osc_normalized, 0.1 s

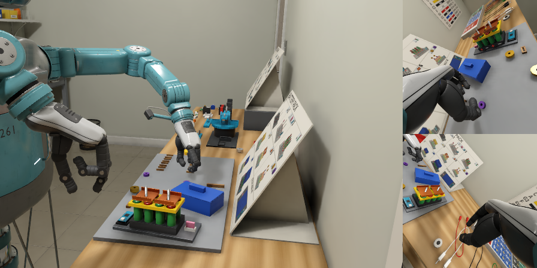R 440 -265 197, 0 0 -100, 97 24 0, 12, tips 15 28 125, 15 66 125, 6 44 74. L 526 161 59, -1 0 -100, -64 77 0, 15, tips 17 -26 106, 17 -68 107, 6 -43 74. Camera 700 -760 442, -14 95 -28, 99 15 2

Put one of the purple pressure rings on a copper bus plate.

[0.000, 0.000, 0.000, 0.000, 0.000, 0.000, 0.75, 0.000, 0.000, 0.000, 0.000, 0.000, 0.000, 0.000, 0.000, 0.000, 0.004, 0.052, -0.024, -0.001, 0.002, 0.038, 0.68, 0.000, 0.000, 0.000, 0.000, 0.000, 0.000, 0.000, 0.000, 0.000]
